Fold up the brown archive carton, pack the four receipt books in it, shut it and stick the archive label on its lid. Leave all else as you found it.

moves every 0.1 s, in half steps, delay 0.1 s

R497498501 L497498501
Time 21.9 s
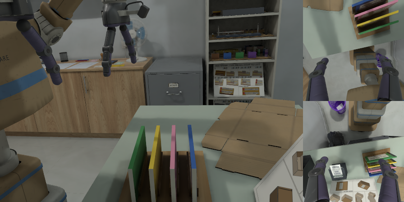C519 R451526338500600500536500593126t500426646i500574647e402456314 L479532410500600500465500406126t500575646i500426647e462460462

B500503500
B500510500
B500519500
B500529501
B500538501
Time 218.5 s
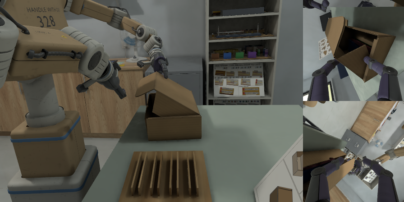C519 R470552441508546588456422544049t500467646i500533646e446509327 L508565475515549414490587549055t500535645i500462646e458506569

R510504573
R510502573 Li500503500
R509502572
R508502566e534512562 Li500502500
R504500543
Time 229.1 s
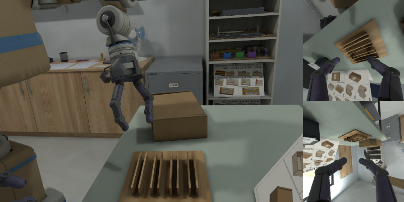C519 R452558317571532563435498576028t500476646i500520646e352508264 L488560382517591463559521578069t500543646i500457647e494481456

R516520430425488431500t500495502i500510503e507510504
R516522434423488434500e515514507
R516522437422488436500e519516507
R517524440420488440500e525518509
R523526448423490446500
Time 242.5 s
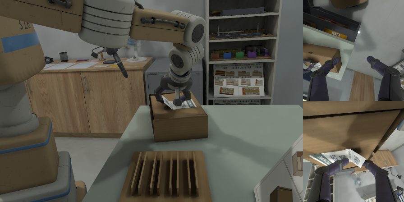C519 R510572444483574565402480497025t500480643i500521646e479503367 L469560503538591486485521597069t500543646i500457647e419481559

Rt500478505i500524502
Rt500476505i500523501
Rt500475505i500522500
Rt500475504i500506499
Rt500478503i500489498
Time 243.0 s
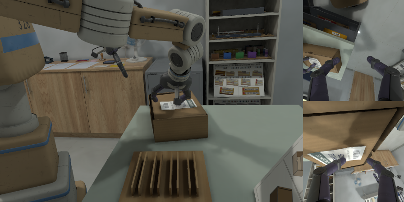C519 R510571444483574565402480497056t500472645i500544649e479502367 L468560503538591486485521597069t500543646i500457647e419481559

Ri500485498
hold
Rt500484502
Rt500480501i500502500
R492510497498498496500t500473500i500509500
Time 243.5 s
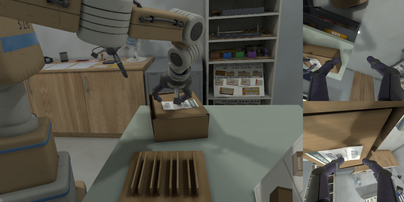C519 R510571444484574565402481497046t500468646i500530647e479502367 L468560503538591486485521597069t500543646i500457647e419481559

R489500495497496486500t500472499
R497492493498496480500t500475499
R509484496498498480500
R525482502501500484500t500508501
R538490500501500484500t500517501
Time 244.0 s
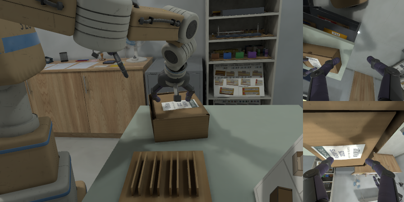C519 R511569443492577564400494496082t500441645i500539647e478503361 L469560503538591486485521597069t500543646i500457647e419481559

R536506499500500488500t500518501
R524518499500500493500
R507524500500500496500
R500522500500500496500
R496516500500500496500
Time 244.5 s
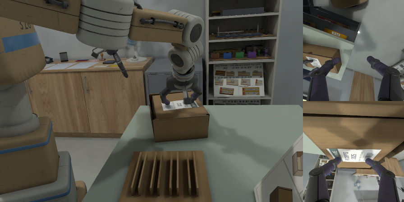C519 R519572444498577564400501495062t500460646i500539647e479503364 L469560503538591486485521597069t500543646i500457647e419481559

R496514500
hold
R497514498
Rt500499500
Ri500499501
R494514498
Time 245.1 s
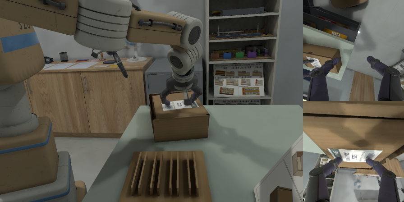C519 R519572444499576565400503495062t500462646i500540646e479504364 L468560503538591486485521597069t500543646i500457647e419481559

Rt500498500
Ri500498501
R494496498496500502500
R495472497497500505500
R487440487
R472416473i500501500
R454418461t500501500i500501500
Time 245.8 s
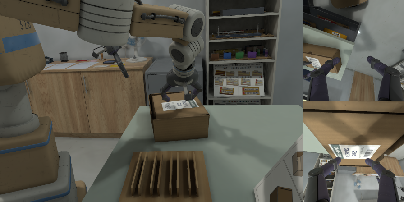C519 R518567443497577564400500495062t500460646i500538647e479501362 L469561504538591486485521597069t500543646i500457647e419481559

R439424459
R428440461
R423452465e480484438
R442470475
R471484489
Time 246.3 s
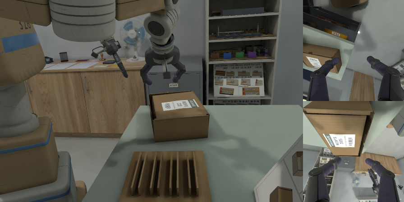C519 R503550433498577564400501496062t500461646i500539647e475496343 L468560503538591486485521597069t500543646i500457647e419481559

hold
hold
R521514516t500502500i500498500
R543532530501500498500t500512500i500488500
R555544537499500497500
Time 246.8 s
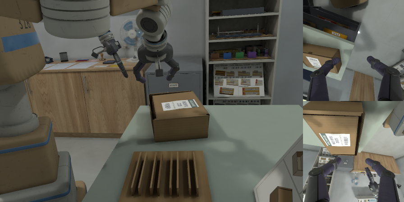C519 R502550433497577564400500495061t500461646i500539647e475496342 L469560503538591486485521597069t500543646i500457647e419481559

R554546534t500512500i500487500
R547544530500500496500t500512500i500487499
R540544526t500512500i500487499
R528548520t500504499i500492498
R517552514499502497500t500514494i500478491
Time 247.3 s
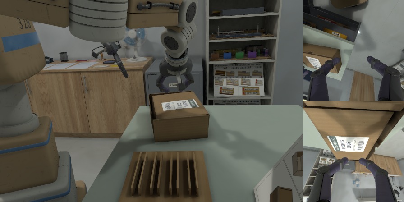C519 R515562441498576564400502494023t500480646i500520647e479499357 L469560503538591486485521597069t500543646i500457647e419481559

R507544507t500505498i500494498
R502534501t500516494i500480491
R497524501t500497502i500503503
R497520501t500508497i500487495
Rt500493504i500510505
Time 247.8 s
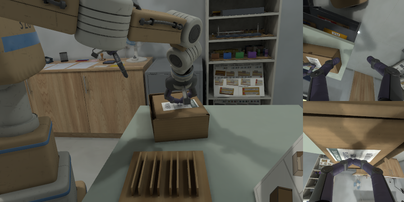C519 R518573443499577564400502495000t500491642i500505642e479503363 L469560503538591486485521597069t500543646i500457647e419481559

R494508498t500492504
Rt500490505
Rt500489505i500509503
Rt500488505i500510503
Rt500487506i500510504
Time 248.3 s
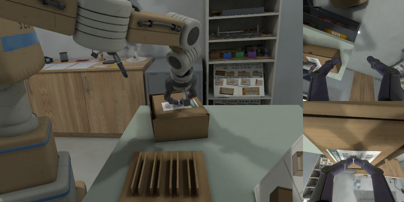C519 R518573444499576565400503495002t500491643i500509644e478504363 L468560503538591486485521597069t500543646i500457647e419481559

R496506500t500480505i500516503
R497484501t500465503i500530502
R497458498t500455500i500539500
R487430487t500472498i500524499
R473418468t500498498i500505499
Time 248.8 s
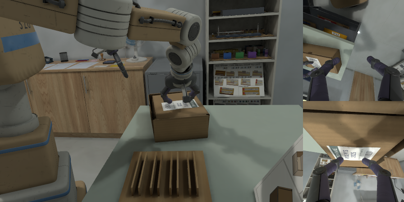C519 R518569444499577564400503495062t500458648i500536648e479502362 L469561503538591486485521597069t500543646i500457647e419481559

R451416457t500511500i500494500
R432424454t500512500i500493500
R421440457
R424458463
R447476476
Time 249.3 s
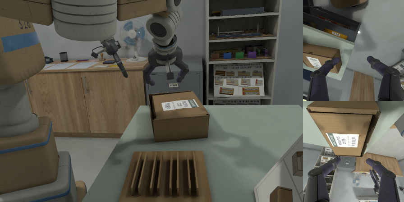C519 R506551434500577564400504496064t500460646i500540647e475497344 L468560503538591486485521597069t500543646i500457647e419481559

R478492490
hold
hold
hold
hold
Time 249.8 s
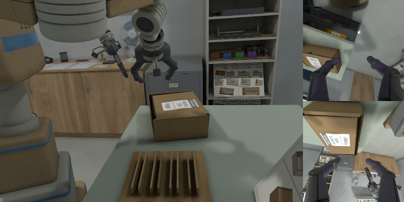C519 R499548431499577564400503495063t500460646i500540646e473496339 L469560503538591486485521597069t500543646i500457647e419481559

hold
hold
hold
hold
hold
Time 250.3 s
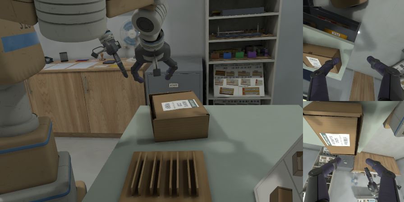C519 R499548431499577564400503495063t500460646i500540646e473496339 L469560503538591486485521597069t500543646i500457647e419481559

hold
hold
hold
hold
hold
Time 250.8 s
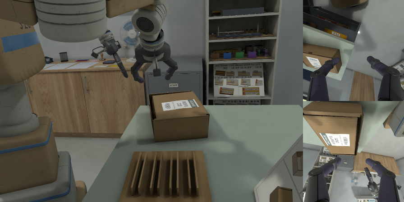C519 R499548431499577564400503495063t500460646i500540646e473496339 L469560503538591486485521597069t500543646i500457647e419481559

done
